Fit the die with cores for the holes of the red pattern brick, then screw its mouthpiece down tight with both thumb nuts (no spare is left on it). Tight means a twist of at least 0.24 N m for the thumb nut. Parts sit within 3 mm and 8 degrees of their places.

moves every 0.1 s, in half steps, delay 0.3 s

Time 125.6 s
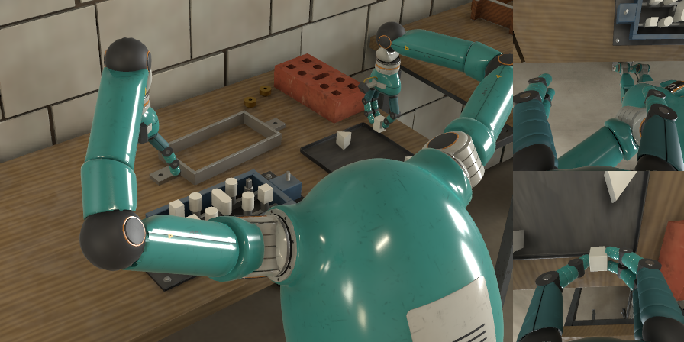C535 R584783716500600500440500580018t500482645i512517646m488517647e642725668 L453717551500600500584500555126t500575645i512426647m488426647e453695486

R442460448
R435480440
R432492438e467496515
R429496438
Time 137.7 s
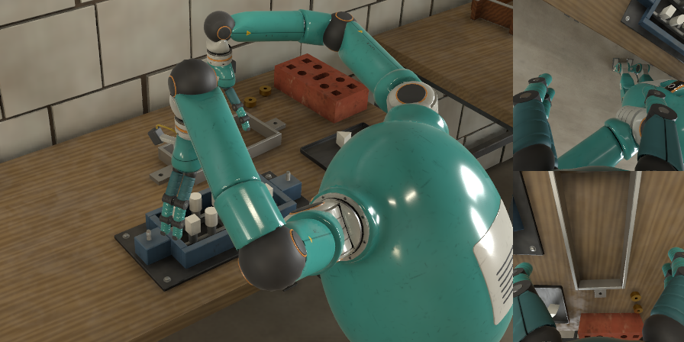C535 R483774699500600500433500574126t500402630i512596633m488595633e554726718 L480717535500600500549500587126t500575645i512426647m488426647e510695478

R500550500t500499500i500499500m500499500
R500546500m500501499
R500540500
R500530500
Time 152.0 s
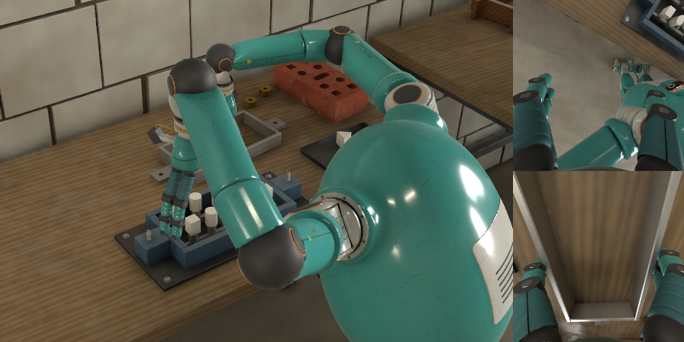C535 R484794700501600500435501576126t500419642i512581642m488581642e556735720 L479717535500600500549500587126t500575645i512426647m488426647e510695478

hold
hold
hold
hold
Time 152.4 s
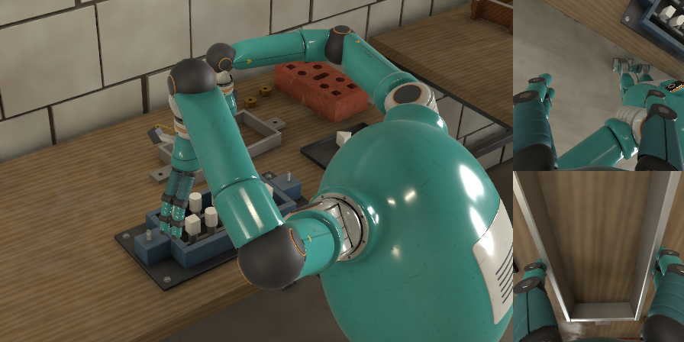C535 R484794700500600500435500576126t500419642i512581642m488581642e556735720 L479717535500600500549500587126t500575645i512426647m488426647e510695478

hold
hold
hold
hold
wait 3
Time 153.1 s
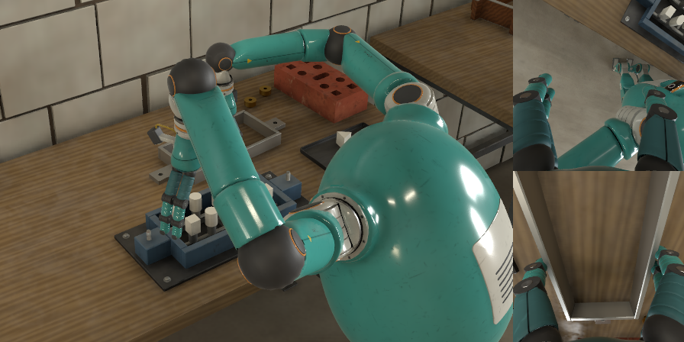C535 R484793700500600500435500576126t500420642i512581642m488581642e556735720 L479717535500600500549500587126t500575645i512426647m488426647e510695478

R501492498t500528508i500479507m500477508
R501498498t500509504i500493503m500493503
R503500497t500499500i500501500m500501500
R503498497t500498499i500502499m500502499
R504490498t500498498i500503498m500503498
R503484500t500497497i500504497m500504497
R503472500t500489491i500512492m500511492
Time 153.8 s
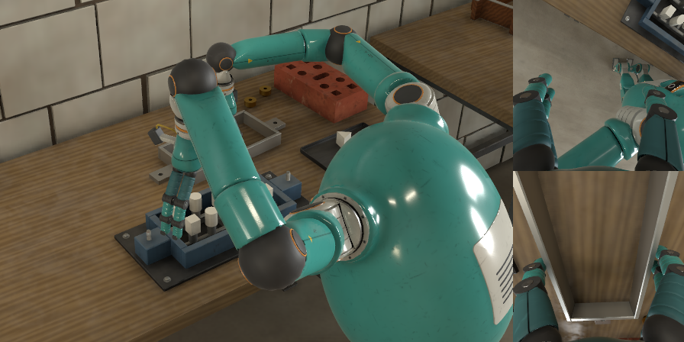C535 R484793700499600500435500576126t500417641i512583641m488583641e556735720 L480717535500600500549500587126t500575645i512426647m488426647e510695478

R501468498t500490493i500509494m500508494
R501478498t500493496i500504497m500503497
Rt500498499
hold
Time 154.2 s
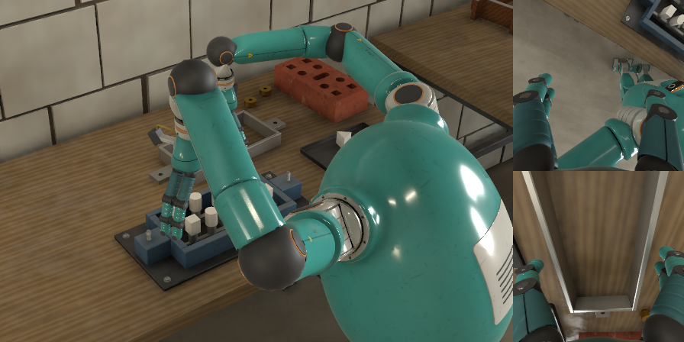C535 R484787699500600500435500576126t500409634i512592635m488592635e556732720 L480717535500600500549500587126t500575645i512426647m488426647e510695478

Rm500501500
Rt500503503i500496503m500497503
R502498501t500511508i500488508m500489508
R502494504500504500500t500511508i500488508m500488508
R507490508500516500500t500512508i500489508m500488508
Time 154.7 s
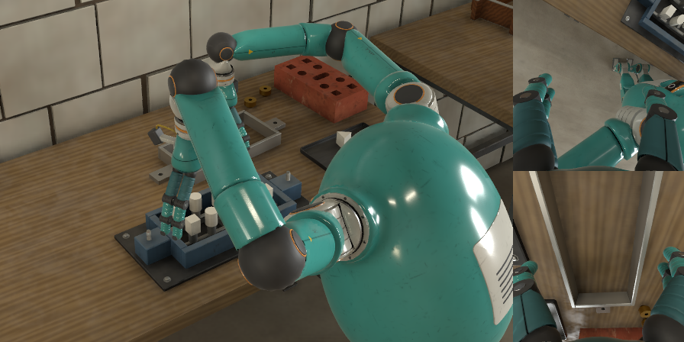C535 R484786699500600500435500576126t500407633i512592635m488592635e556732720 L479717535500600500549500587126t500575645i512426647m488426647e510695478

R513488513500526500500t500511506i500490506m500489506
R516490515500532500500t500510504i500488504m500489504
R517492517500534500500t500509502i500486502m500488502
R520494516500534500500i500488500m500487500
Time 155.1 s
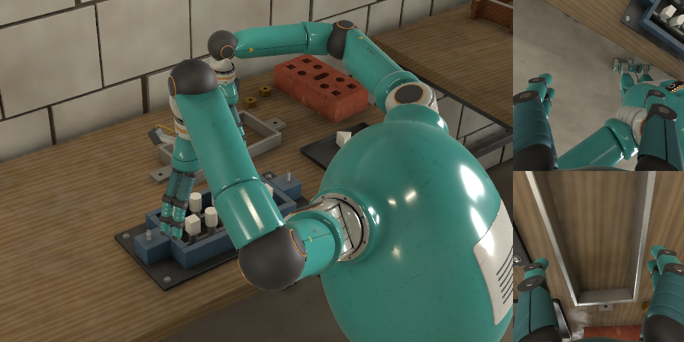C535 R485785701500600500443500582126t500422644i512578645m488577645e558731720 L479717535500600500549500587126t500575645i512426647m488426647e510695478

R519496518500532500500t500504500i500489500m500489500
R517496517500532500500t500506500i500489500m500489500
R519494518500534500500t500510500i500488500m500489500
R520496516500534500500t500510500i500488500m500489500
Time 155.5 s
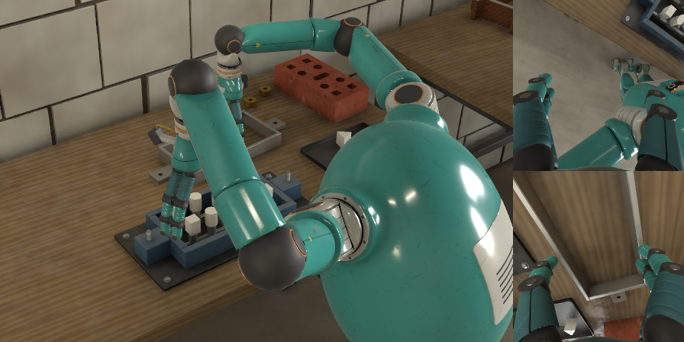C535 R489784704500600500462500593115t500430646i512563647m488562647e561730722 L479717535500600500549500587126t500575645i512426647m488426647e510695478

R519496515500532500500t500509500i500488500m500489500
R516496515500532500500t500508500i500488500m500489500
R516498518500534500500t500508500i500488500m500489500e517488504
R517500517500534500500t500509500i500488500m500488500
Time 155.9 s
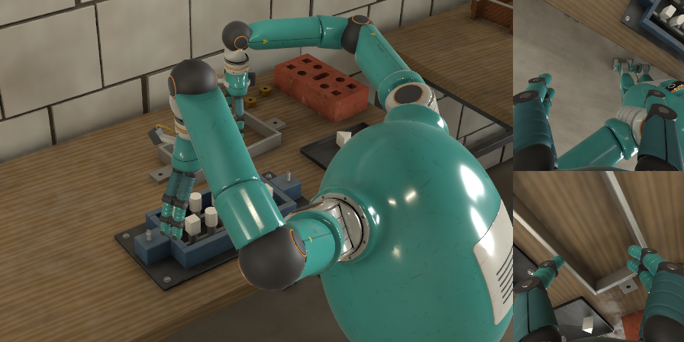C535 R493783708500600500486500599090t500441646i512549647m488549647e566730723 L480717535500600500549500587126t500575645i512426647m488426647e510695478

R517498517500534500500t500510500i500488500m500488500
R517500517498532499500t500510500i500489500m500488500
R519500518500532500500t500510500i500495500m500494500
R519500518500532500500t500511500i500496500m500495500
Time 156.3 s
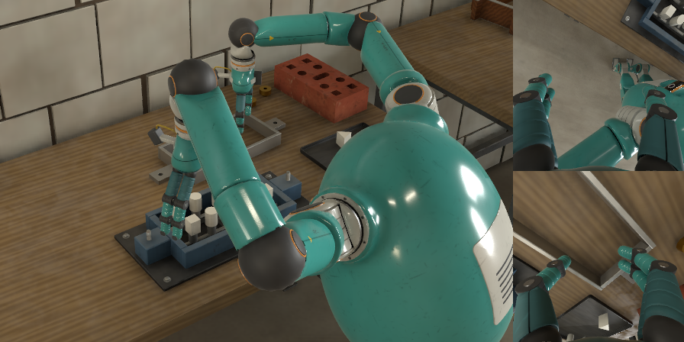C535 R497782711499600500512500599066t500451646i512534647m488536647e570728724 L480717535500600500549500587126t500575645i512426647m488426647e510695478

R519500515500534500500t500512500
R519500515500534500500t500505500
R517500517501532498500t500509498i500492498m500492498
R519500518501532498500t500505500i500499500m500499500
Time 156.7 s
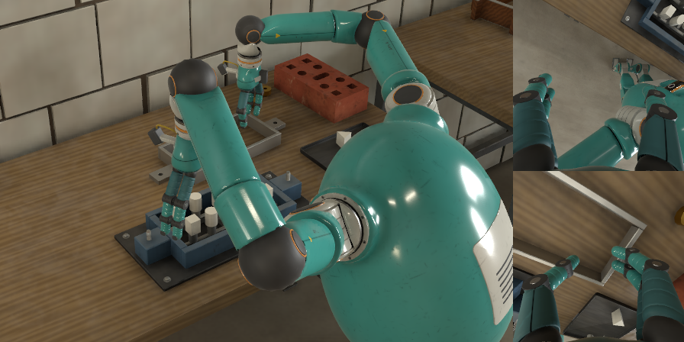C535 R501782715500600500535500593045t500465646i512526647m488527647e574727725 L480717535500600500549500587126t500575645i512426647m488426647e510695478

R519502518500532500500t500510498i500495499m500495499
R519502518500534500500t500501500i500503500m500503500
R516502515500532500500i500503500m500503500
R513504513500526500500i500504501
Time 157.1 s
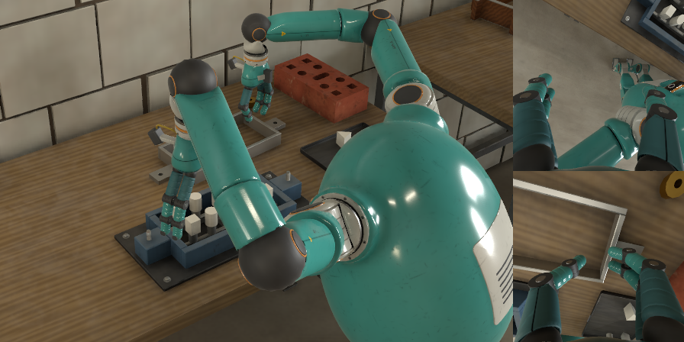C535 R505783719500600500557500582031t500474645i512522646m488522646e578726726 L479717535500600500549500587126t500575645i512426647m488426647e510695478

R511506509500518500500
R506506505500510500500
hold
hold
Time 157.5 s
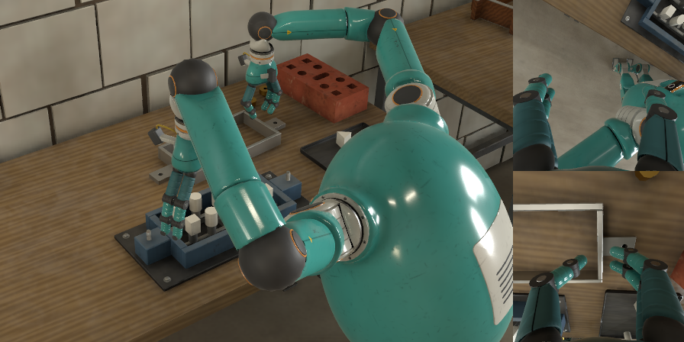C535 R508784722500600500574500567033t500474645i512525647m488525646e583726726 L480717535500600500549500587126t500575645i512426647m488426647e510695478

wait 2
L496500502501500498500
L489502504504500498500
L484504507508500499500
R500500500 L478504511512502497500e474518497
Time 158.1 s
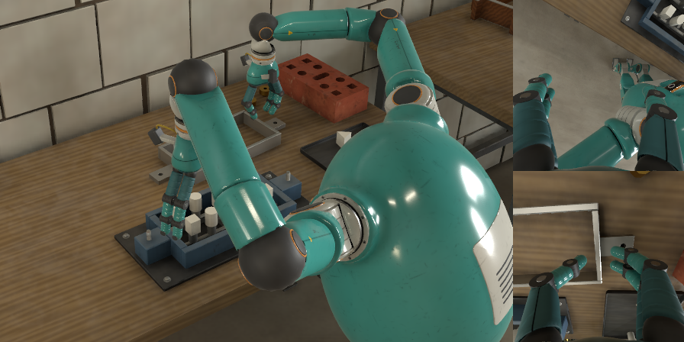C535 R509784722500600500575500566033t500474645i512525647m488525646e583726726 L479717535500600500549499587126t500575645i512426647m488426647e510695478

L470506515514502496500
L461508520515502494500e453526504
L457510525516502493500e447532506
L452512531519504492500e441534509
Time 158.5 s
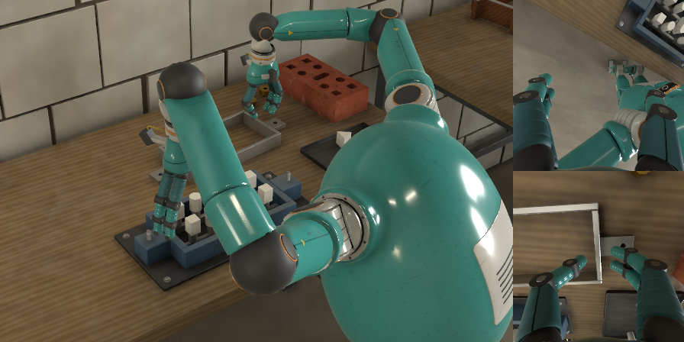C535 R509784722500600500575500566033t500474645i512525647m488525646e583726726 L476718537502600507550493586126t500575645i512426647m488426647e507697477

L447514540520504491500
L444518547522502489500
L441522555520502488500
L440522565520504488500e423542541
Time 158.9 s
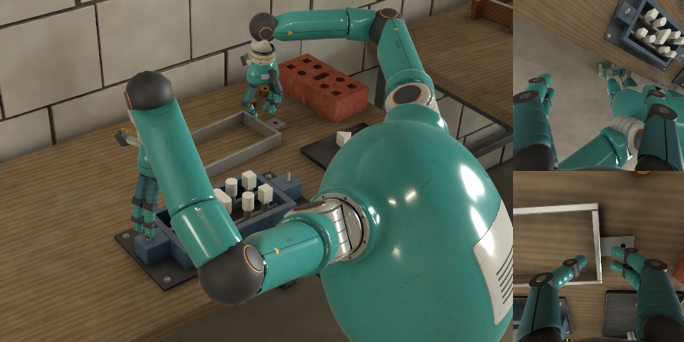C535 R509784722500600500575500566033t500474645i512525647m488525646e583726726 L465720545509597522551476583126t500575645i512426647m488426647e492705480

L442526576517506488500e426536551
L444528589514506488500
L448532600512506489500e428528571
L454534609509506489500e435522578
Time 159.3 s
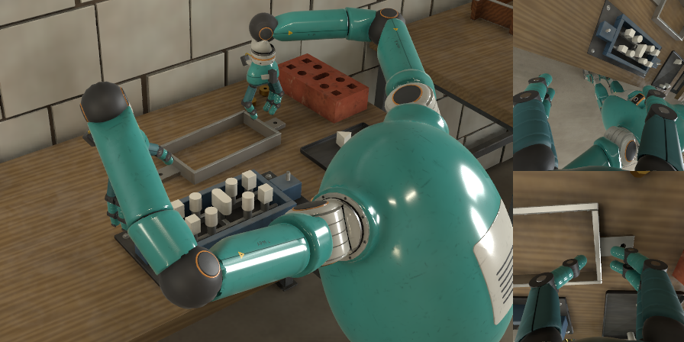C535 R509784722500600500575500566033t500474645i512525647m488525646e583726726 L454725556518592534550462578126t500575645i512426647m488426647e481712485

L463536616506506489500e440518588
L472542624502506491500e445516597
L480540630499506494500e453508603
L492540632497508497500e464502609
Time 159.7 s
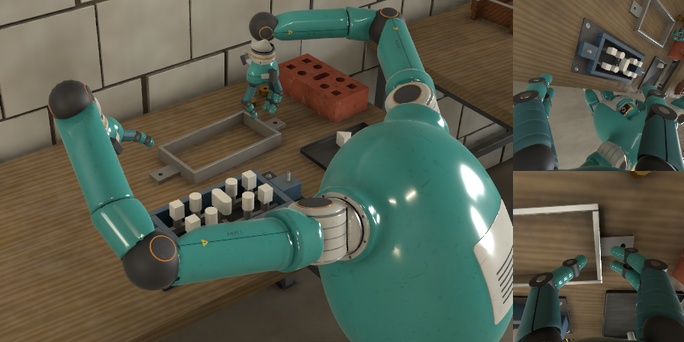C535 R509784722500600500575500566033t500474645i512525647m488525646e583726726 L442733582530587539550451572126t500575645i512426647m488426647e462719506

L502544632493508499500
L510534631493508505500e484490613
L518546627489506507500
L523538621488506511500e504484611
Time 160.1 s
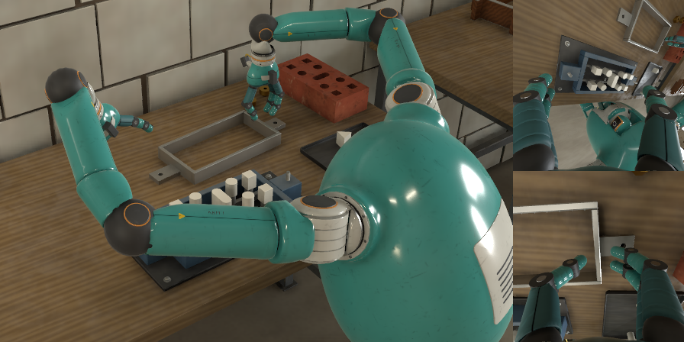C535 R508783722500600500575500566033t500474645i512525647m488525646e583724726 L440741610535587535552451570126t500575645i512426647m488426647e453720530

L530534613487508516500
L531536605488508518500e521478602
L533534596489506520500
L532528587491506521500e531480586
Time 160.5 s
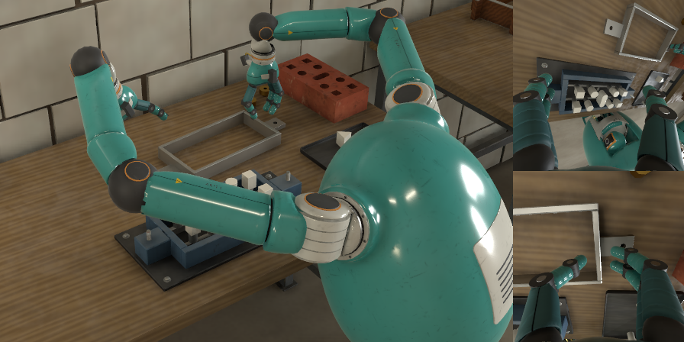C535 R509784722500600500575500566033t500474645i512525647m488525646e583726726 L444749634532591526558460571126t500575645i512426647m488426647e452719550

Re501492498 L531522579492506522500
L530522568491506524500
L528514561492506522500
L523526552492504519500
